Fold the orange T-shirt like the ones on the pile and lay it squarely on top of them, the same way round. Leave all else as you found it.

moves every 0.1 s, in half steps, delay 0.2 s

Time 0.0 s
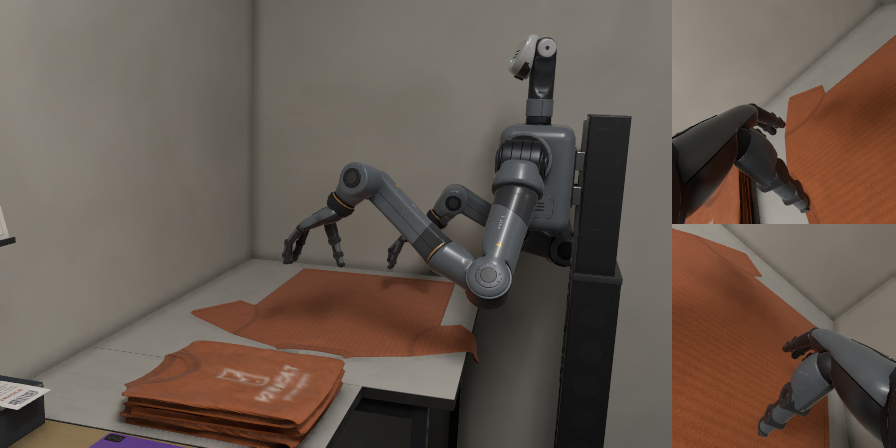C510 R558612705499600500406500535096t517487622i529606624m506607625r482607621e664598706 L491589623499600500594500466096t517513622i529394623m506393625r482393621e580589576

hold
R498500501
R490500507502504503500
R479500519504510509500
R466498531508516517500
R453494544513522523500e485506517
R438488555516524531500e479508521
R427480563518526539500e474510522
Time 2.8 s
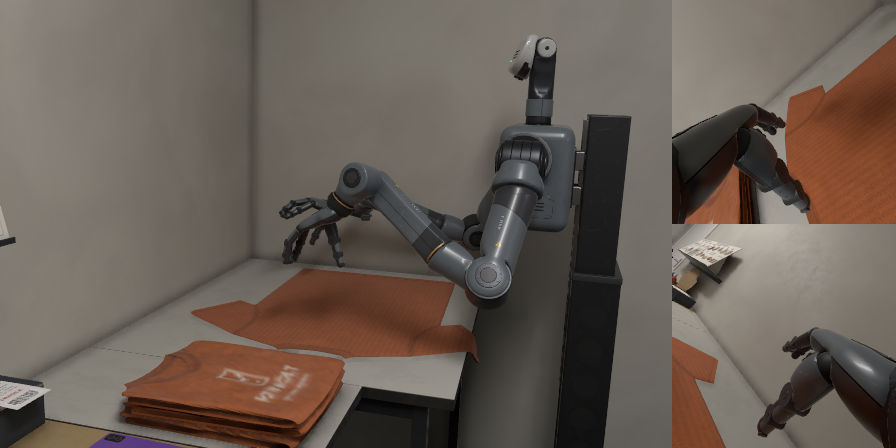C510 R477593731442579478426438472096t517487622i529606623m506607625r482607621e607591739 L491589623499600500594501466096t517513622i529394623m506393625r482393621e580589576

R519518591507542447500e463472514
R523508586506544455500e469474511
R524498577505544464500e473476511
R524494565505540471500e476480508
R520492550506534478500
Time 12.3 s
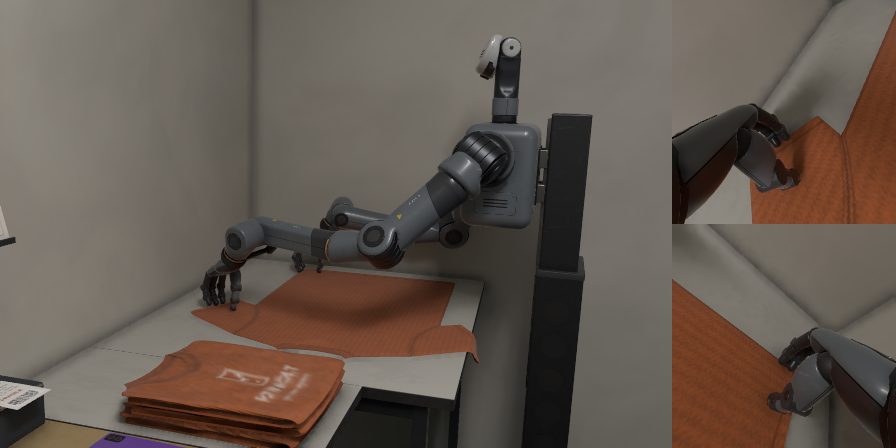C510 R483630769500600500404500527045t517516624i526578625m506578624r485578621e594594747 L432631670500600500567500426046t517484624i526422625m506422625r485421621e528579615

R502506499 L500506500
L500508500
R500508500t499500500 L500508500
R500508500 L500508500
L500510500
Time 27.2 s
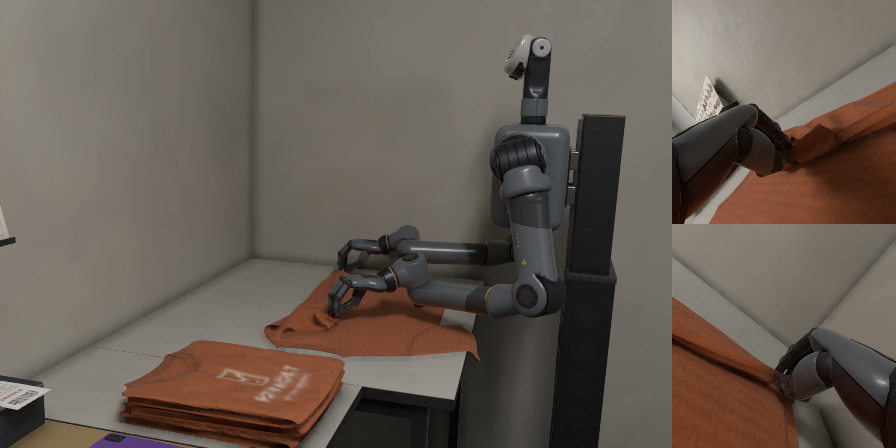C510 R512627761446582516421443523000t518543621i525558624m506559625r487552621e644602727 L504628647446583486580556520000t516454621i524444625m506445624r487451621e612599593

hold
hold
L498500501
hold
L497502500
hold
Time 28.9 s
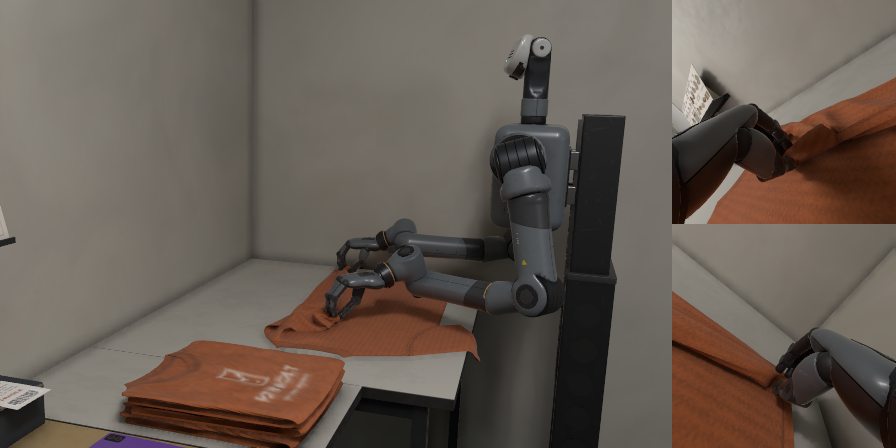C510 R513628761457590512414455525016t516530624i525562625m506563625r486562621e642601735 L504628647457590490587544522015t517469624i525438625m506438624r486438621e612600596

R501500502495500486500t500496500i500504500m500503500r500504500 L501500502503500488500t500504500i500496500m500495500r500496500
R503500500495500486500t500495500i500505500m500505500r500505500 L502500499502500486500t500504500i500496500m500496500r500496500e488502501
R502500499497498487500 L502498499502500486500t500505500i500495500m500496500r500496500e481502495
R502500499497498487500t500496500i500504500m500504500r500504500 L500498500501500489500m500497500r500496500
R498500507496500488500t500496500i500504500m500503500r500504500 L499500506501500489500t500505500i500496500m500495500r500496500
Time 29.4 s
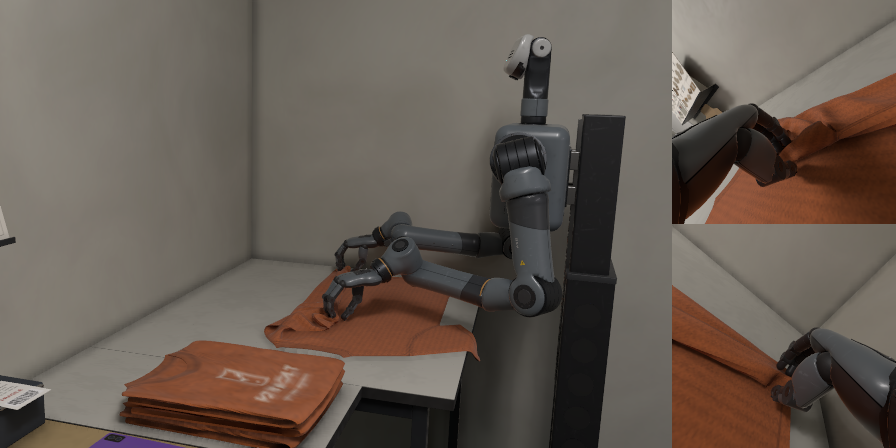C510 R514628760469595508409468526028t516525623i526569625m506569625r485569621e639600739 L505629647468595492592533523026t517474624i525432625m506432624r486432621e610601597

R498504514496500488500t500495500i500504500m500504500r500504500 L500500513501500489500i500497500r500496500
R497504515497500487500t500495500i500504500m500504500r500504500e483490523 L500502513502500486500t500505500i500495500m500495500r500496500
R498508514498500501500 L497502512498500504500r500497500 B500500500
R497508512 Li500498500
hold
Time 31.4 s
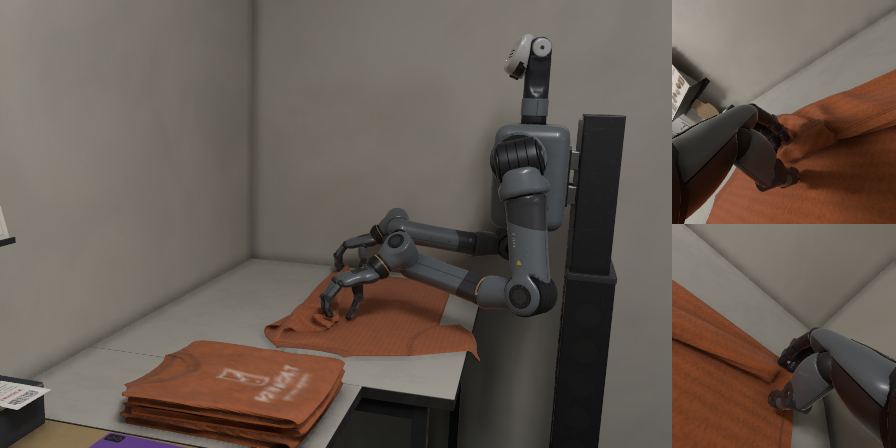C510 R514628760475597506407474527041t517518624i526576625m506576625r485576621e636601735 L505629648474596494594527523041t517482624i526424625m506424624r485424621e609601598

Re486506458
R499502498
hold
hold
Rt500498499
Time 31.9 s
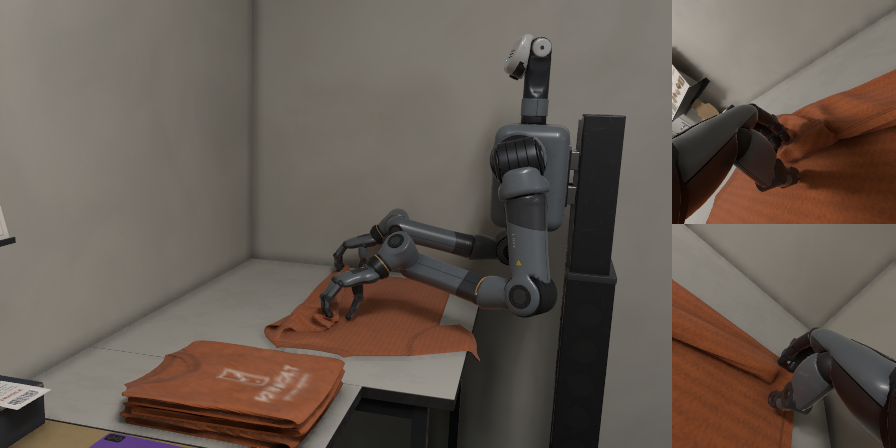C510 R514628760475597507407474527041t517518624i526576625m506576625r485576621e634602726 L505629648474596494594527523041t517482624i526424625m506424624r485424621e609601598

hold
L500496500
L500484500500502497500
L497472500501506494500
Rt500498501 L496468498502508493500
L495470496503510490500
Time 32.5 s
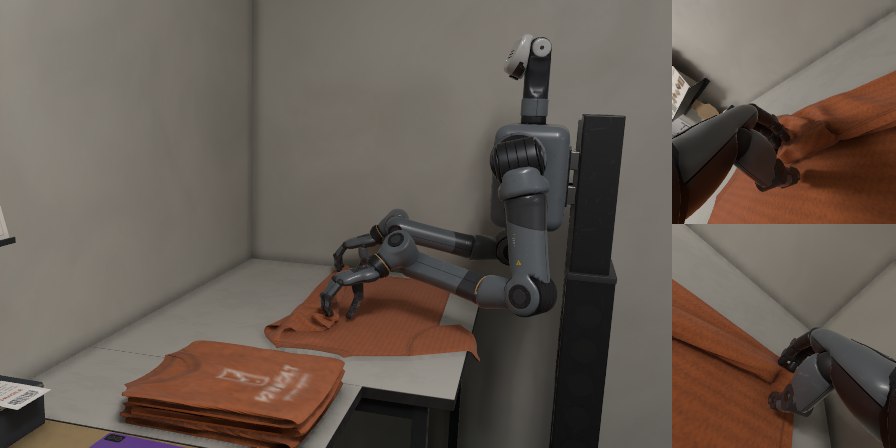C510 R514629760475597507407474527042t517518623i526576625m506576625r485576621e634602726 L505626648475597494594525522041t517482624i526424625m506424624r485424621e608601598

L493472498501512489500
L490472497501514489500
L488474494500518487500
Rt500499500 L487474493501524484500
L481474492501528484500
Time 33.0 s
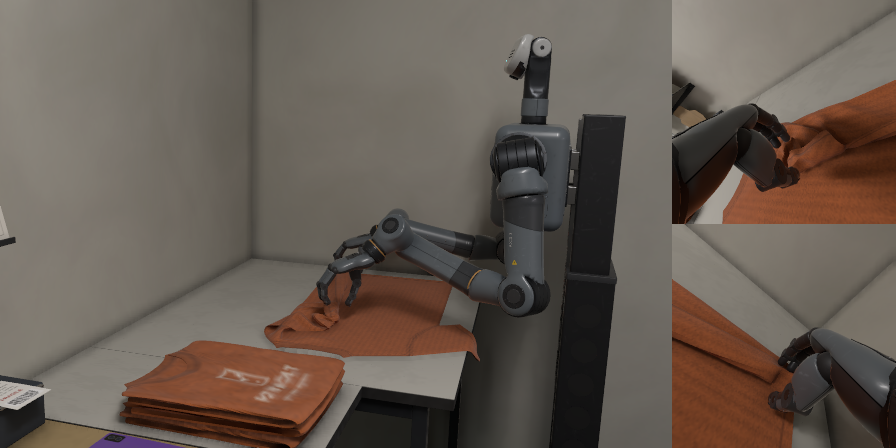C510 R514628760475597507407474527042t517517624i526576625m506576625r485576621e634602726 L504618647484599498598516511041t517482624i526424625m506424624r485424621e603601597

L482480493500526487500
L489488496500514493500
L497496500500504497500
Rt500499501 L500498500
hold
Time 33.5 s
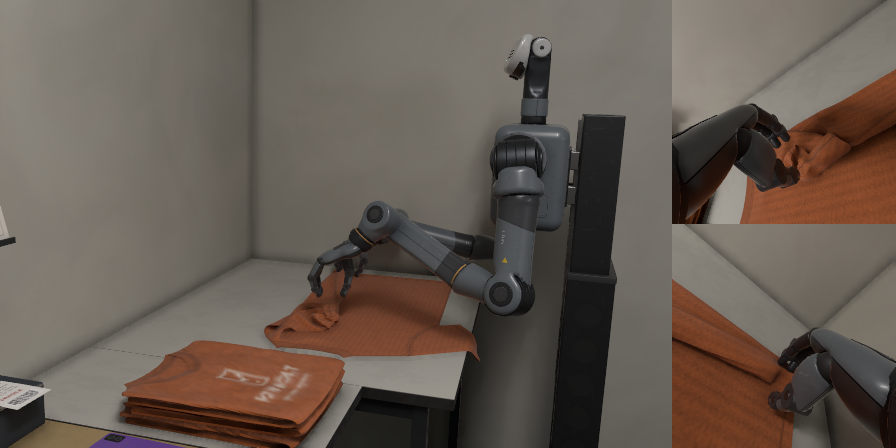C510 R514629760475597507407474527042t516517623i526576625m506576625r485576621e634602726 L500614645495600500600505492041t517482624i526424625m506424624r485424621e596600595

L496502498500494500500t500501500i500499500r500499500
L486504495500482497500
L477508493499472496500i500499500m500499500r500499500
Rt500498500 L474510492499470496500t500501500r500499500e475502527
L476512491499472496500i500499500m500499500r500499500e477502523
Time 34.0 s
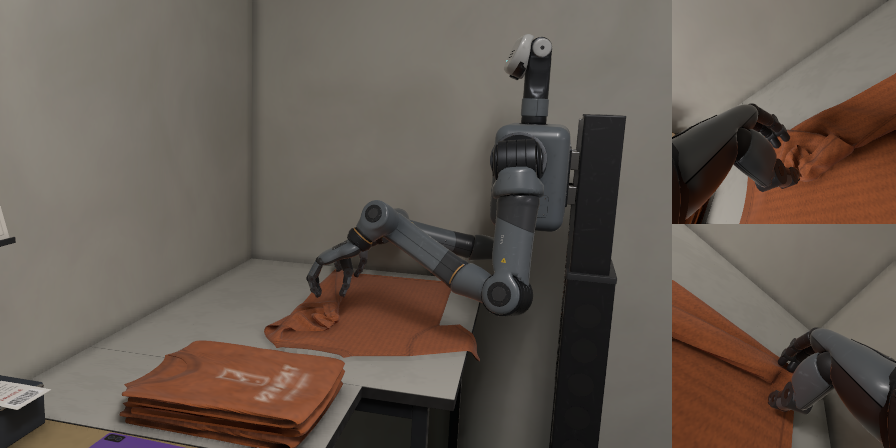C510 R514628760475597507407474527041t516518624i526576625m506576625r485576621e634602726 L499614645496600500600504501042t517483624i526424625m506424624r485423621e594601599

Rt500498499 L478514491500474497500t500501500m500499500e481502522
L482514493500478497500e486500518
L486516495500484497500e488498507
L489518496500488500500e490498497
L495520496500492500500e496500495
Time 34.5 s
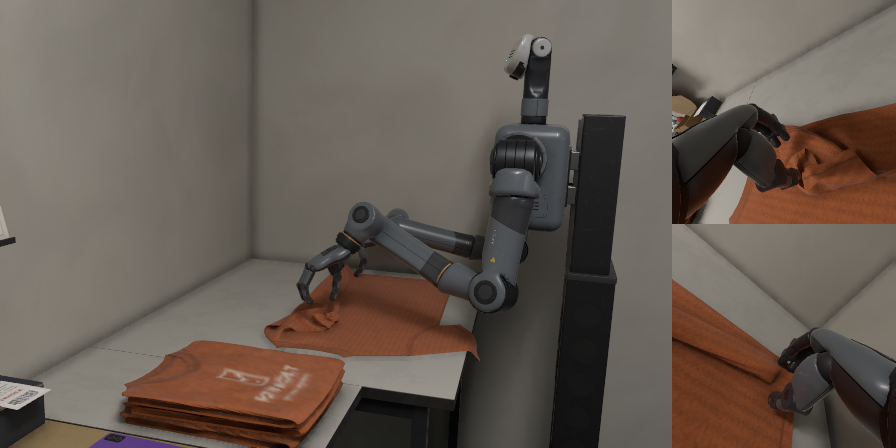C510 R514629760475597507407474527042t517517623i526576625m506576625r485576621e634602726 L493618642500600500597500525044t516484624i526423625m506422624r485423621e589601603

L496522498500494500500
L497526500500496500500
Rt501499501 L497528500500498500500
L499530498500498500500
L500528500
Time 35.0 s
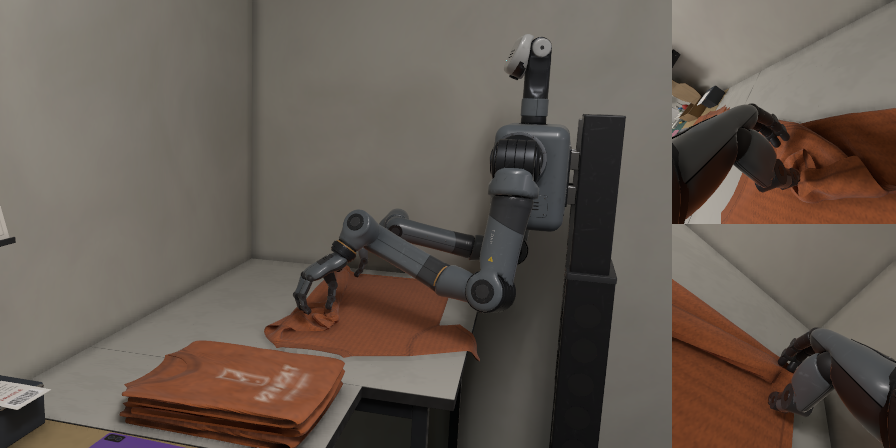C510 R514629760475597507407474527042t517517623i526576625m506576625r485576621e634602726 L491624642500600500595500531045t516484624i526423625m506422624r485423621e589601603

L500516500
hold
Rt500499500
Lt500499500r500503500
Lt501493500i500503500m500502500r501506500
Lt501488498i500506499m500503499
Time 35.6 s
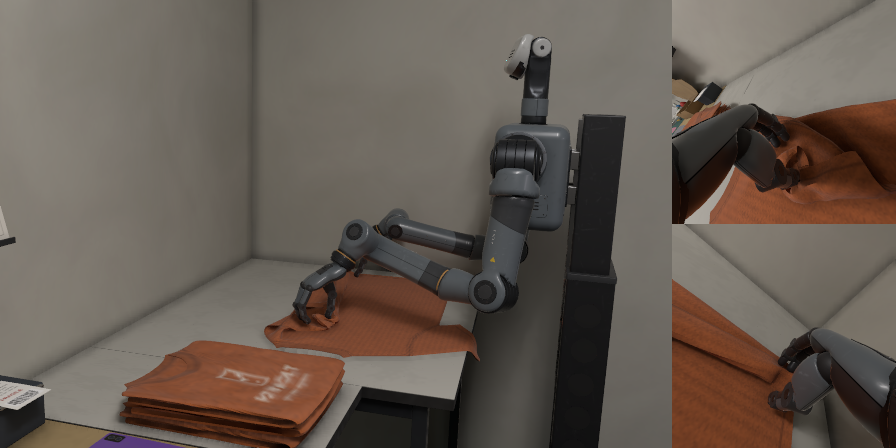C510 R514628760475597507407474527041t517518624i526576625m506576625r485576621e634602726 L491628642500600500595500531044t516484624i526423625m506422624r485423621e590601603

Lt501486498i499508499m500504500
Lt501485496i499510498m500506499r500503500
Lt501490498m500505499r500504500
Lt501491498i499507499m500506499r500504500
Lt500495499m500505500r500504500
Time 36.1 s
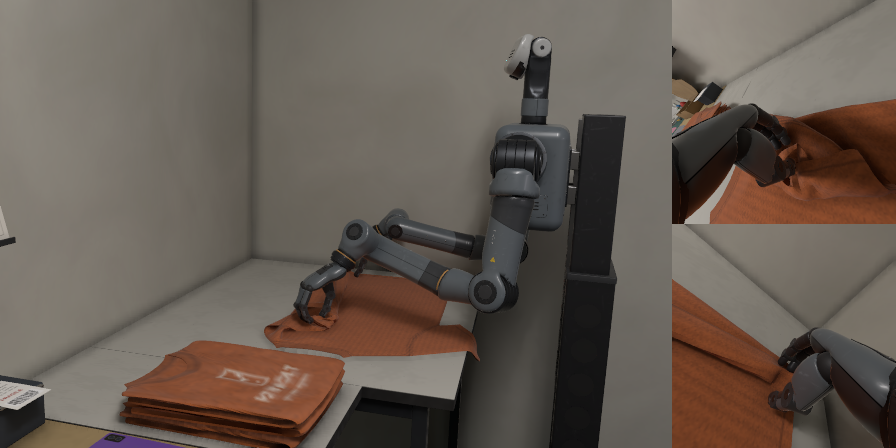C510 R514628760475597507407474527041t517518624i526576625m506576625r485576621e634602726 L491628642500600500595500532017t518465620i525434623m506429623r485430621e590601603

Lt500492498i500506499m500505500r500504500
Lt500493498i500505499m500505499r500504500
Lt501491497i499507499m500505499r500504500
Lm500504499r500504500
Lt501489495i499509497m500505499r500503500
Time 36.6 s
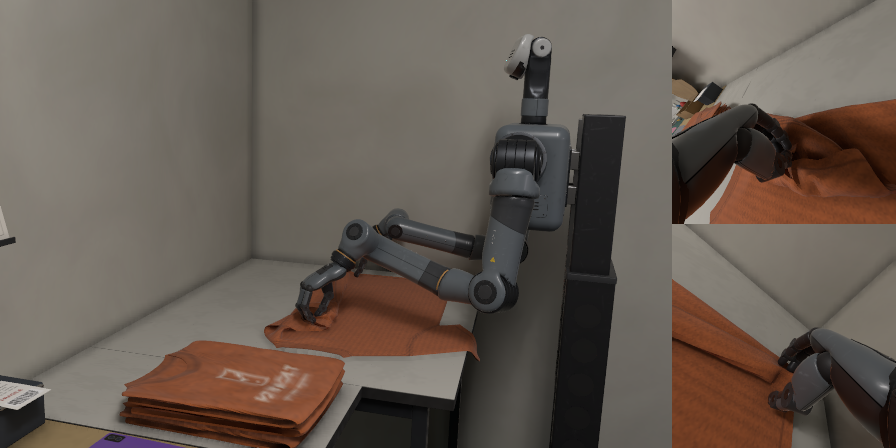C510 R514628760475597507407474527041t517518624i526576625m506576625r485576621e634602726 L491628642500600500595500532001t518456619i525441622m506437623r486437621e590601603

Lt501488495i499509497m500505499r500503500
Lt502485494i499511496m500505499
Lt502484493i499512496m500505499r500502500
Lt502483493i499513496m500505499r500502500
Lt502483492i499515495m500506498r500503500
Rt500498499 Lt502482491m500506498
Li499516494m500506498r500502500
Lt502481491
Rt500499500 Lm500506498r500501500
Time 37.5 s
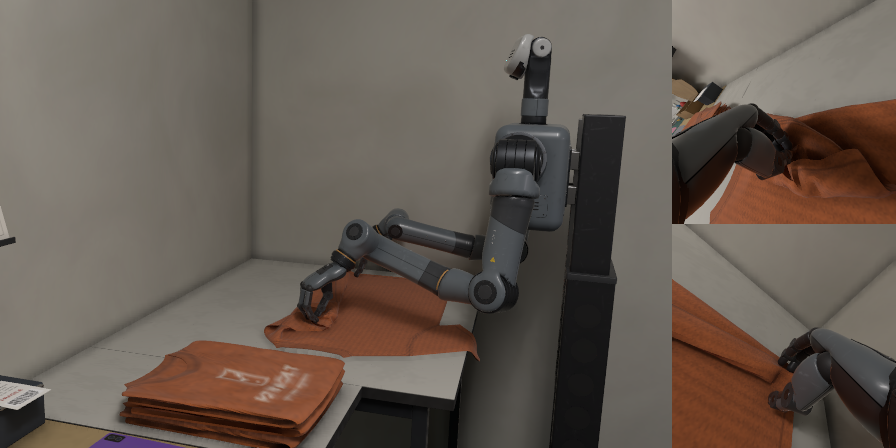C510 R514629760475597507407474527042t517517623i526576625m506576625r485576621e634602726 L491628642500600500595500532000t518456620i525441624m506442623r487444621e590601603

Rt500499501 Li499517494r500501500
Lt503480491m500506498r500501500
Li499517493m500506498r500502500
Li499517493m500507498
L500498500t503483491r500502500
L492482503500504500500
L484460505500510500500t504483491i499515494m500507497
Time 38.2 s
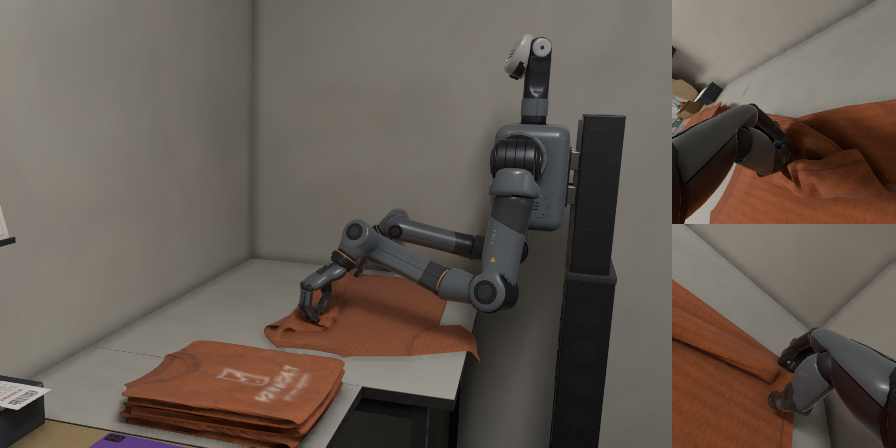C510 R514629760475597507407474527042t517518623i526576625m506576625r485576621e634602726 L491628642500600500595500532000t517452619i524445624m506444624r487447621e590601603

L478450507500514500500m500507497r500501500
L478450507500514500500
L476450508500516500500t504483491
L475450507500516500500
L473450508500516500500
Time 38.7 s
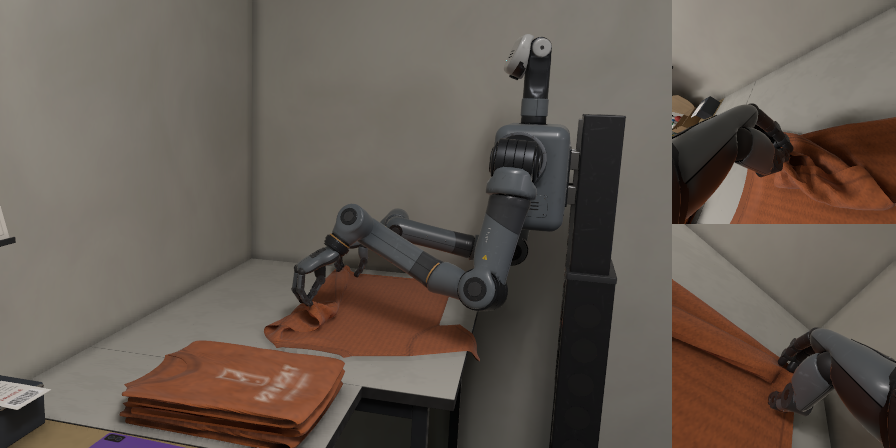C510 R514628760475597507407474527042t517518624i526576625m506576625r485576621e634602726 L486616643500600500598500520000t516451619i524445624m506444624r487448621e582600603

L472452509500518500500i499515493e459486496
Rt501499501 L472452509500520500500e458484494
L472452509500520500500
L469452509500520500500
L469454509501520502500
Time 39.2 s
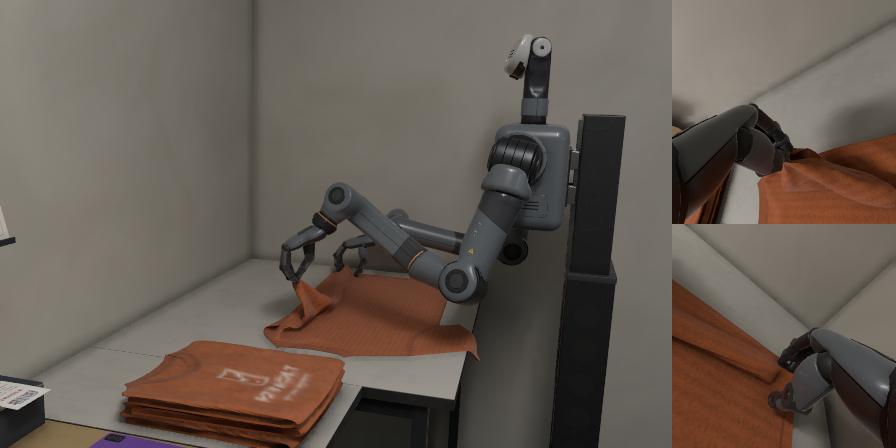C510 R514628760475597507407474527041t517518624i526576625m506576625r485576621e634602726 L478603645500600500600500503000t516451619i524445624m506445624r487448621e571596603

Rt500499500 L479470506501514502500
L491488502m500507496
Rt500499499
R500502500
Lm500507497
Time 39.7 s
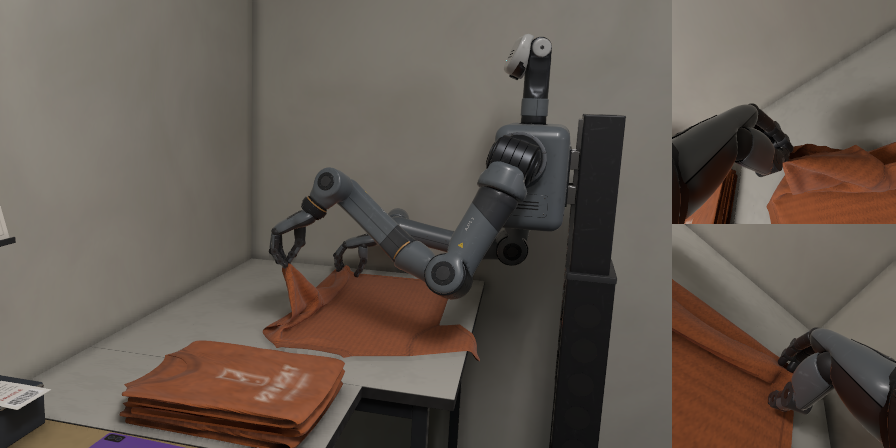C510 R514628760475597507407474527041t517518624i526576625m506576625r485576621e634602726 L474596646499600500600501492000t516451619i524445624m506445624r487448621e565593604

hold
L501502502
hold
Lt504483491r500501500
hold
hold
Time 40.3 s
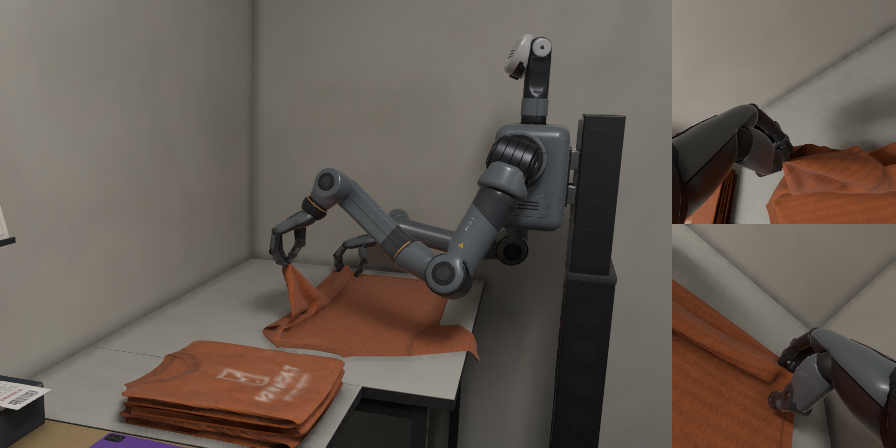C510 R514629760475597507407474527042t517518623i526576625m506576625r485576621e634602726 L474596647499600500600501493000t516451619i524445624m506445624r487449621e565593604

Rt500499501
L490494503500498503500
L466482508499494506500
L450476513502492509500
L448480514500492510500
Rt501499500 L448484514499494511500
L448486514500494513500
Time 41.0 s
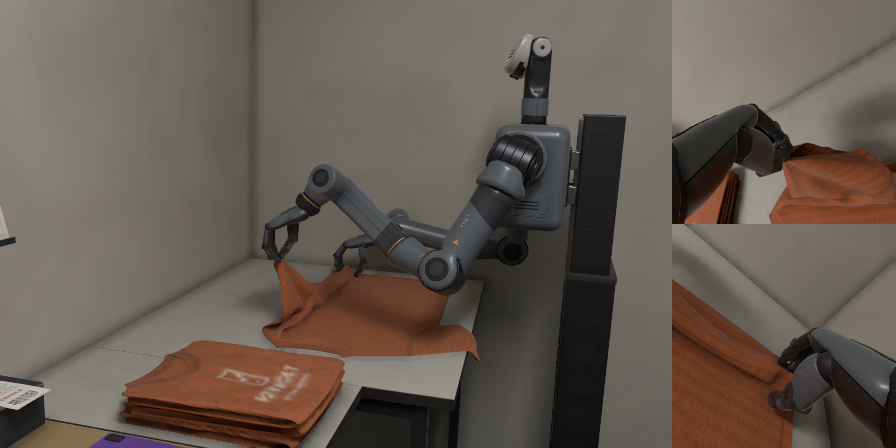C510 R514628760475596507407474527042t517518624i526576625m506576625r485576621e634602726 L466593649495600500600505497000t516451619i524445624m506445624r487449621e559590607

L448492514501494512500
L448498514501494512500
L448502514500494513500
L449508516500496513500
L449514516500496513500
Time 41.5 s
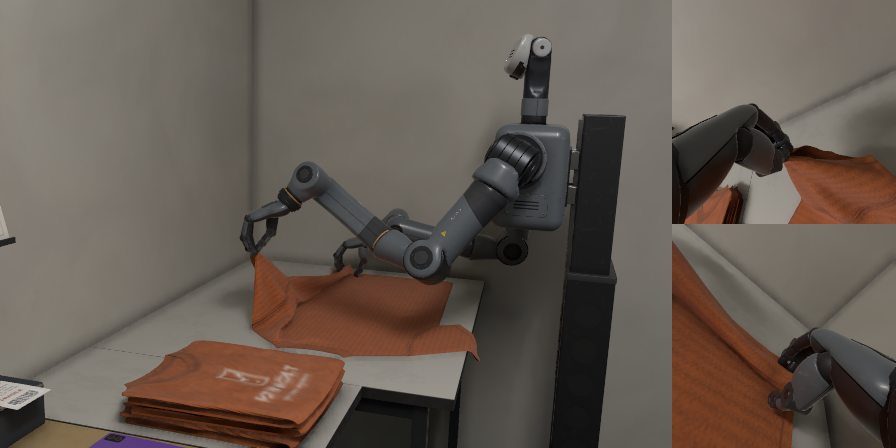C510 R514628760475597507407474527041t517518624i526576625m506576625r485576621e634602726 L451590652485599499599515503000t516451619i524445624m506445624r487449621e552585611

L448518514500496513500
Rt500499499 L450522513500496513500
L450528513500498513500
L461524512500498510500
Rt500499500 L482512506
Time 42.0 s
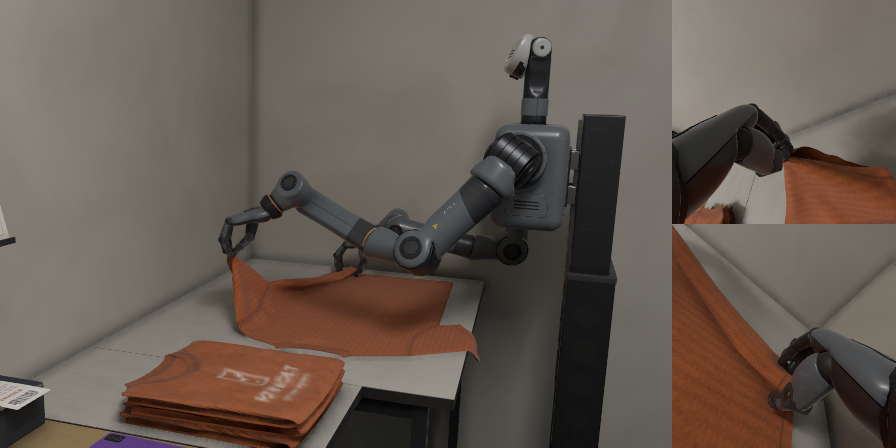C510 R514629760475597507407474527042t517518623i526576625m506576625r485576621e634602726 L437595656474597498596526506000t516451619i524445624m506445624r487449621e547581616

hold
hold
hold
Rt500499501
hold
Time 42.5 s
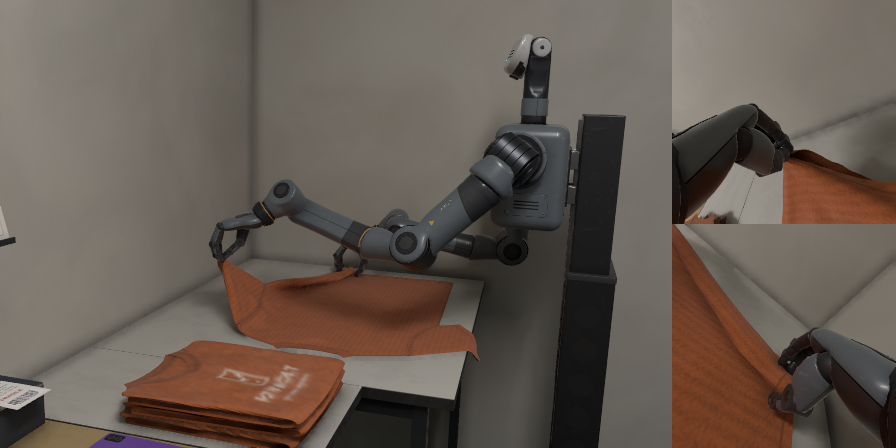C510 R514629760475597507407474527042t517517623i526576625m506576625r485576621e634602726 L433597657471596498595529507000t516451619i524445624m506445624r487449621e546581617

Rt500500501
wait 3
R500502500499500498500 L503498498500502500500
R500502500498506494500e493498508 L520484493500504503500
R498500501497510490500e489498519 L540468487501506504500
R500500500497512487500e485496519 L551462484501508504500e526522462
R500498500497512487500e483496513 L554464482500508503500
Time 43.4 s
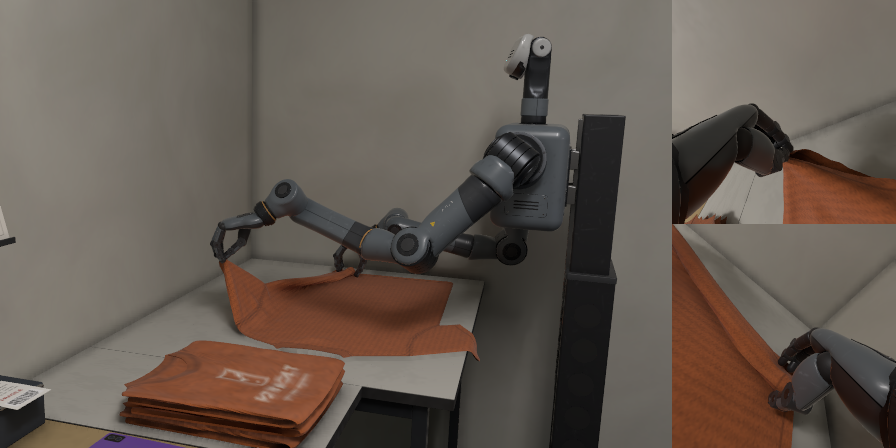C510 R514629760478597506407477530041t517518624i526576625m506576625r485576621e632602728 L436595656470595498595530505000t516451619i524445624m506445624r487449621e549584614

R500498497496512488500e484496512 L554468482500506500500
R502498499496512488500 L554472482500506500500
R503498500497512490500e487496513 L557476482500508503500
R503498498496510491500 L559480482500508503500
R505500496496510491500e489496516 L559484482500508500500
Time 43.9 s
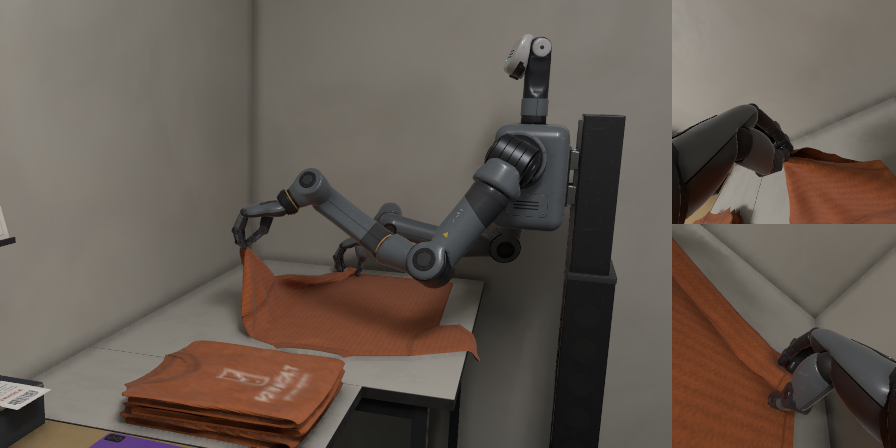C510 R515629759490599504409490541042t517518624i526576625m506576625r485576621e628601732 L451586652467594501594533499000t516451619i524445624m506445624r487449621e558589605

R505500496496510491500 L558488481500508500500
R507500500497510492500e495496514 L558492481500506503500
R508500497496510495500e499496516 L558496481500506503500
R510500497498510497500e503498513 L557500482500508500500
R512500496498508497500e504500509 L557504482500508500500
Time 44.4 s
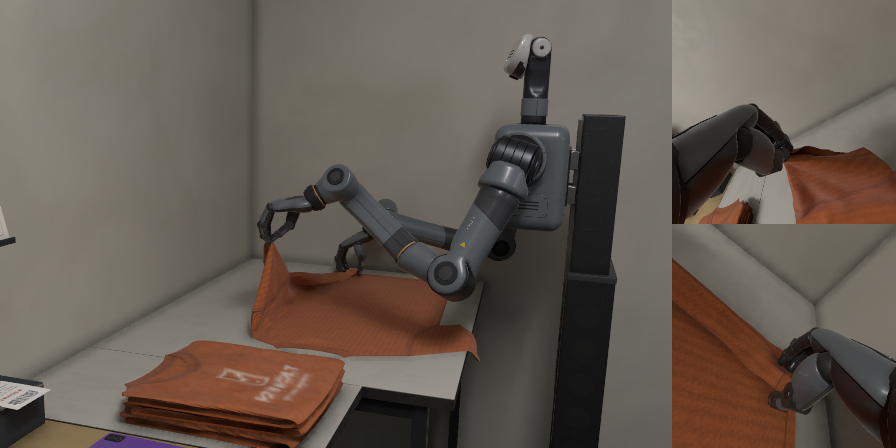C510 R517629759498600501413498550042t517518624i526576625m506576625r485576621e626600735 L467583647465593503593536492000t516451619i524445624m506445624r487449621e570594597

R512500496500508497500e507500502 L555510483501508502500
R512500496499508498500 L553516484500508503500
R514500495499508498500e509502498 L552520483500506503500
R514500495499508498500e511500504 L552522483501506502500
R516500495499508498500e511500501 L551526484501508502500
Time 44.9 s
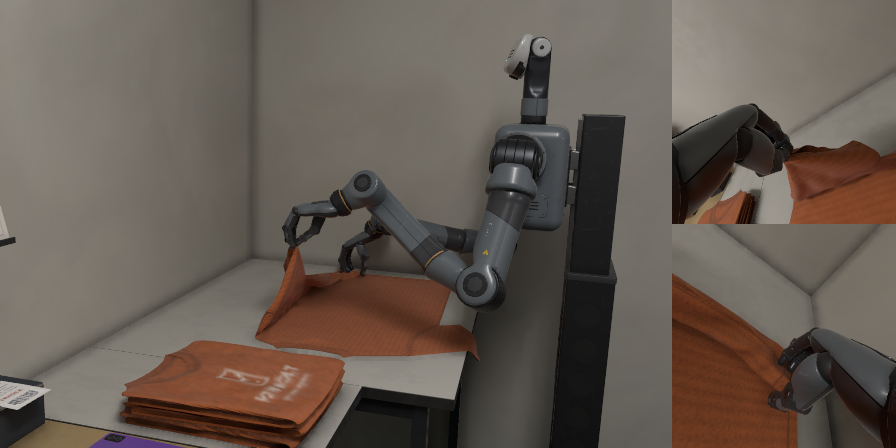C510 R520629757500600499417501556042t517518624i526576625m506576625r485576621e628600736 L482585643463593506591538485000t516451619i524445624m506445624r487449621e585597589

R516500495500506500500 L546526485501508502500
R509500496500504500500 L528518491
hold
L498502501499500498500
hold
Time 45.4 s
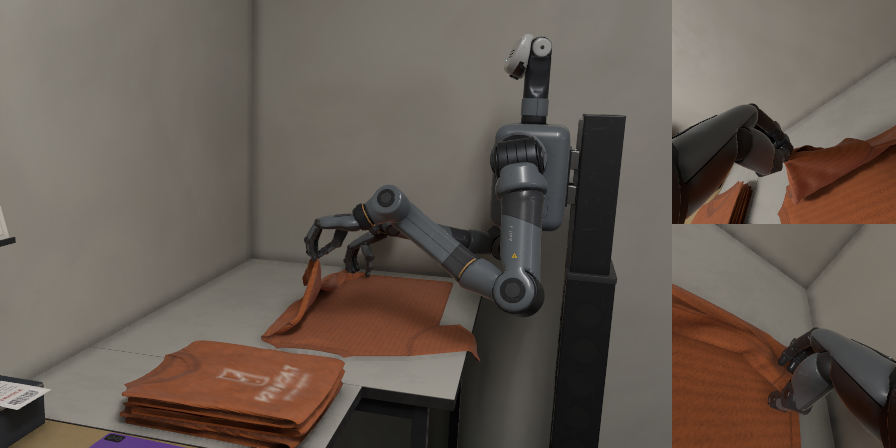C510 R523629756501600498421501561042t517518624i526576625m506576625r485576621e630600735 L493591639462592509590539481000t516451619i524445624m506445624r487449621e598596584

hold
hold
hold
hold
Rt500503499i500497500m500497500r500497500
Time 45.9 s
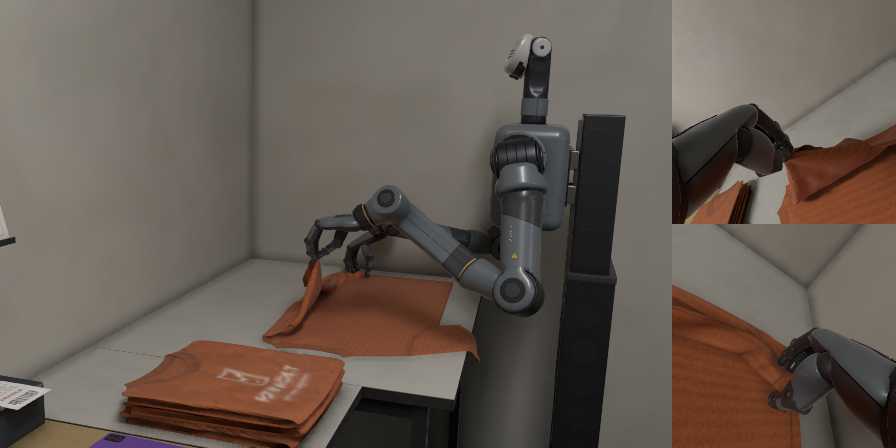C510 R523629756501600498421502561042t517518624i526576625m506576625r485576621e630600735 L493591640462592508590539481000t516451619i524445624m506445624r487449621e598596584

Rt500506499i500498500m500499500r501494500
Rt500501500i500499500r500498500
Rt500502500i500498500m500499500r500497500
Rt500499500i500499500m500499500r500499500
Rt500501500i500499500m500498500r500498500
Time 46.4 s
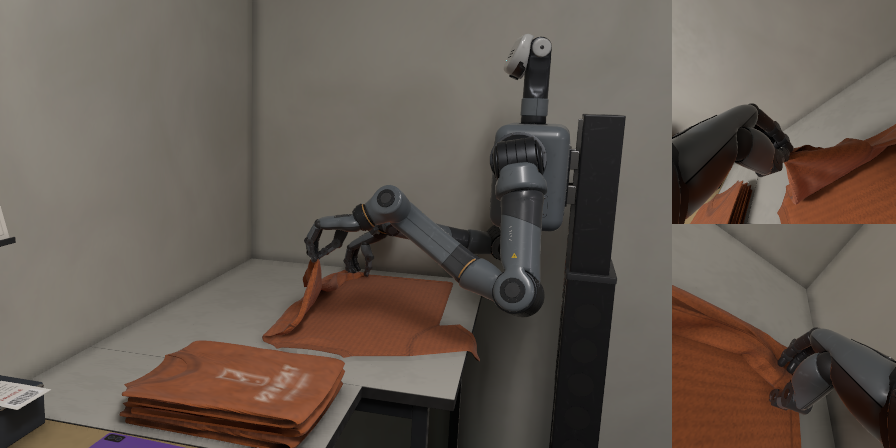C510 R523629756501600498421502561036t517521623i526573625m506574625r485571621e630600735 L493591640462592508590539481000t516451619i524445624m506445624r487449621e598596584

Rt501510498i500495499m500497499r500497500
Rt500503500i500497500m500497500r500499500
Rt500505500i500497500m500498500r500497500
Rt500509498i500494499m500497499r500497500
Rt501517495i499489497m500494498r500496500
Rt502517494i499489497m500493498r500497500
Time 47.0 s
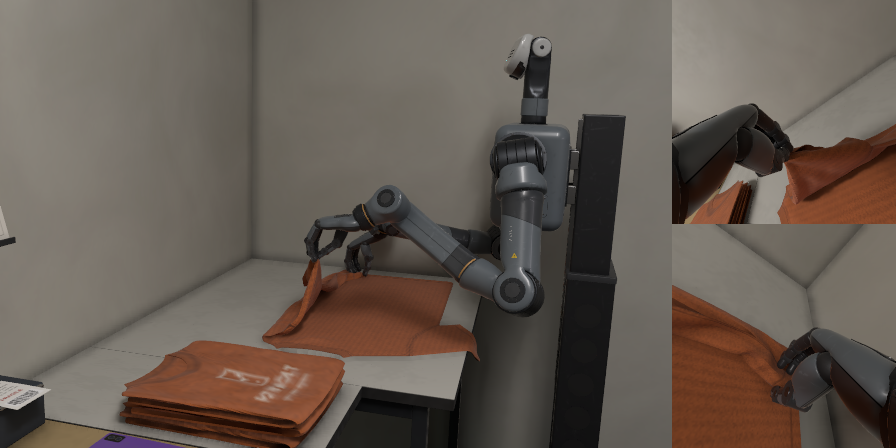C510 R523629756501600498421502561024t517529623i525568624m506570624r486567621e630600735 L493591640462592508590539481000t516451619i524445624m506445624r487449621e598596584

Rt502517494i499489497m500493499r500497500
Rt501513495i499492498m500494499r500497500
Rt501513495i499491497m500494499r500497500
Rt502514495i499489497m500493499r500497500
Rt502514494i499488496m500493498r500497500
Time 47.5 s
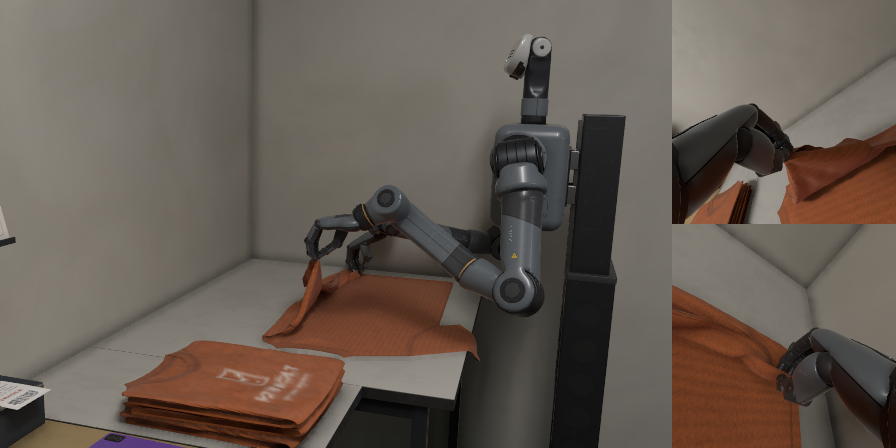C510 R523629756501600498421502561001t518544619i525560623m506563623r486562621e630600735 L493591640462592508590539481000t516451619i524445624m506445624r487449621e598596584

Rt502515494i499487496m500492498r500496500
Rt502516492i499486495m500491497
Rt502517492
Ri499485495m500491497r500498500
hold
Rt503518492m500491497r500498500
Rt503519491i499485494m500490496
Rt503520491r500498500
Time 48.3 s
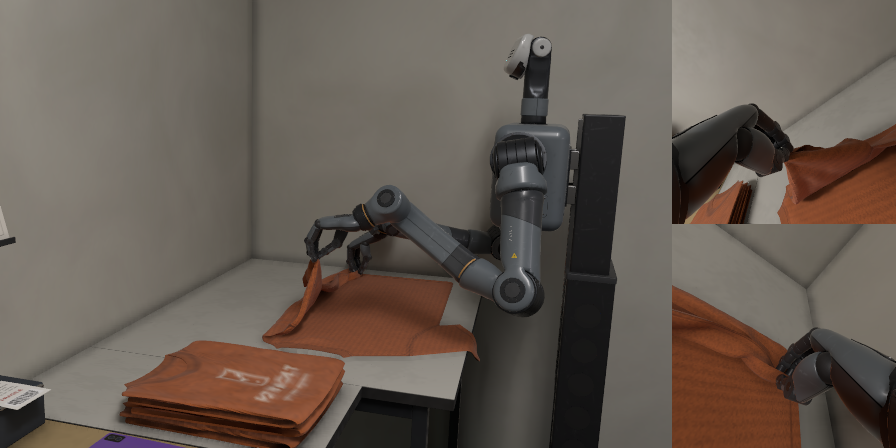C510 R523629756501600498421502561000t518543620i525558624m506561624r487556621e630600735 L493591640462592508590539481000t516451619i524445624m506445624r487449621e598596584

Ri499484494
hold
hold
Rt503521490m500489496
R500502500
Rr500499500
Ri499483493
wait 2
R491486502502500499500 L488490504500498500500
R481474505503502500500 L475478507500494500500
R476470508m500489495 L469476509499494498500
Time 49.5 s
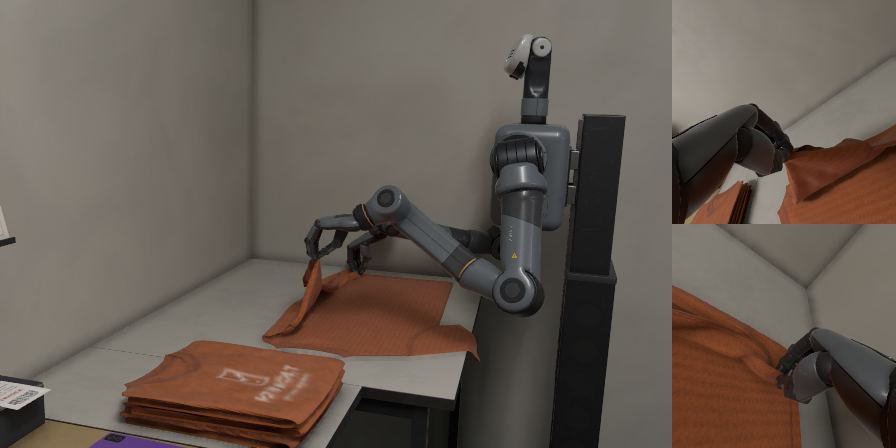C510 R522628756501600499421502561000t517543621i525558624m506561625r487553621e629600736 L492590640462592508590539481000t516451619i524445624m506445624r487449621e596596584

R476472508 L467480510499494498500
R475472507 L469484511499494498500
R473474508 L469486511500494497500
R472476509 L464486512500494497500
R470478510 L461488512499494498500e454492515
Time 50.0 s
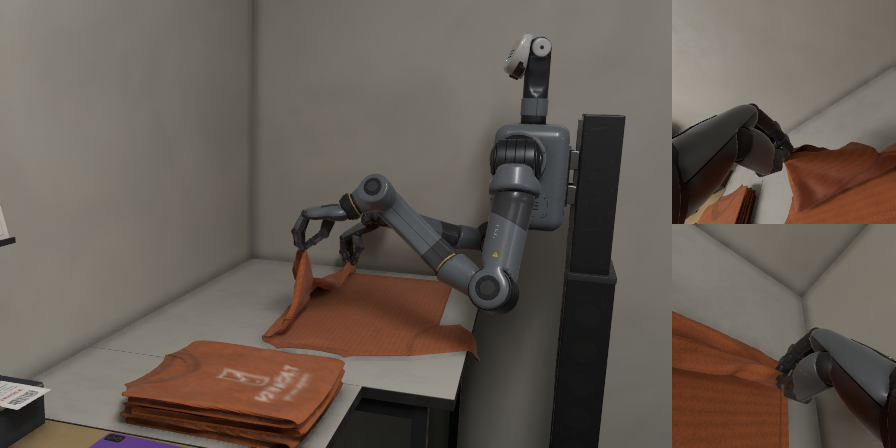C510 R516620758501600500421501562000t517543621i525558624m506561625r487553621e621598737 L483585642464593505592537486000t516451619i524445624m506445624r487449621e584597590

R469480511 L461490512499494498500
R467482513501500502500 L461492512
R464482512 L460494513502494499500
R467484513 L463494514500494497500
R479492509 L476496508
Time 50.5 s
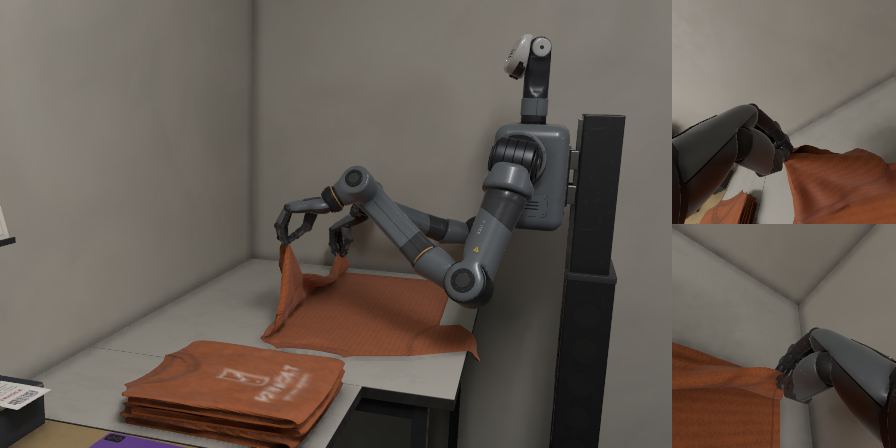C510 R506615761500600500421500562000t517543621i525558624m506561625r487553621e612595739 L472582646465594503593535491000t516451619i524445624m506445624r487449621e572595595

hold
R502498499
hold
hold
hold
